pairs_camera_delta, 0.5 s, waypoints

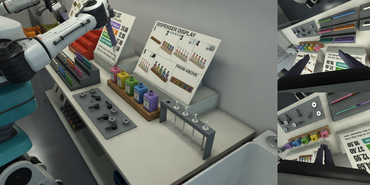R -127 -259 1148, 26 82 51, -10 -51 86, 7. L -355 -326 1245, 60 78 20, -32 0 95, 128. Base. Camera 1445, 0 -86 -51

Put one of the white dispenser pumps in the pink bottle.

R: position x=+1 y=+12 z=+7 grip=-7 | L: position x=+0 y=+0 z=+0 | base forward=+0 left=+0 turn_left=+0.0
